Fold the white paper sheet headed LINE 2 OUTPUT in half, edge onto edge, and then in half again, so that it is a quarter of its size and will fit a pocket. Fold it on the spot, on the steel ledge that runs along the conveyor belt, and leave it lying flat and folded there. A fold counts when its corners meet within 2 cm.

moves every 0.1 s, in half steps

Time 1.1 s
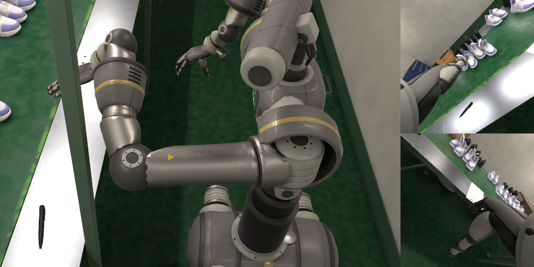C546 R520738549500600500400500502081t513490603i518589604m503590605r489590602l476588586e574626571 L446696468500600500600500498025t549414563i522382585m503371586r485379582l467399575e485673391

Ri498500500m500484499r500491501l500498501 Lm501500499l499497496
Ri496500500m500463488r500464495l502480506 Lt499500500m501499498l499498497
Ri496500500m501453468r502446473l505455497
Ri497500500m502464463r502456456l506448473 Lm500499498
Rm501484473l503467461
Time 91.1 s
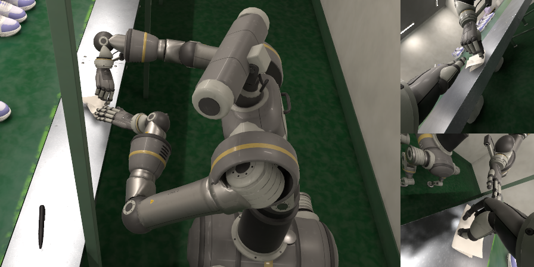C546 R443770541473595484543497410010t513523605i518555605m505536558r492534551l482533547e519729564 L461769506465593514578537449025t546412562i522379581m503371586r485378581l467396571e487743408

R500490500
R499478504
R497470506
R499480504
hold
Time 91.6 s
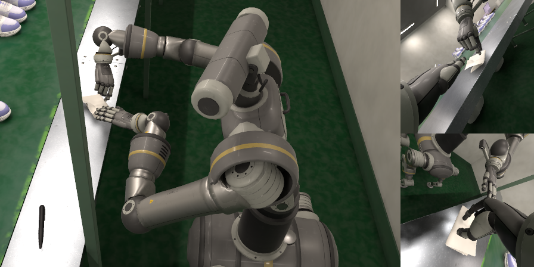C546 R443765542474595484543497410011t515523605i518555605m505536558r492534551l482533547e518728565 L460768506464592514578537449025t546412562i522379581m503371586r485378581l467396571e487743408

R500500500
hold
hold
hold
R486498523501498501500 L478510517501512504500
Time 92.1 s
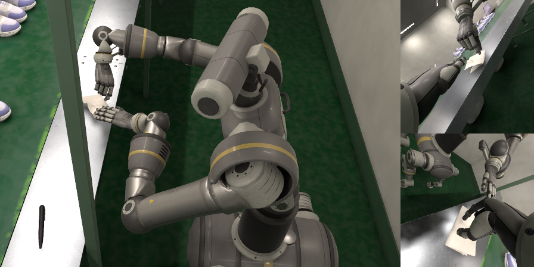C546 R443765542474595484543497410011t515523605i518555605m505536558r492534551l482533547e518728565 L460769507464592514577538448025t546412562i522379581m503371586r485378581l467396571e487743408

R474494544501496501500 L454518536502524507500
R471494547 L442520552503526508500
R478496540 L440520559503524508500e485476536
R485498527 L447520558503518508500e491478544
R492500514 L456522552503512506500
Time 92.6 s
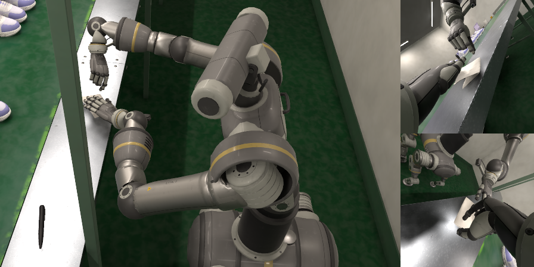C546 R437764553474595484545497411011t515523605i518555605m505536558r492534551l482533547e510724562 L445774521461589524562544435025t546412562i522379581m503371586r485378581l467396571e484738415

L474526536
R500502500 L488528519
R503506494 L496528507
R504508490 L500526503
R505508486 L504522501
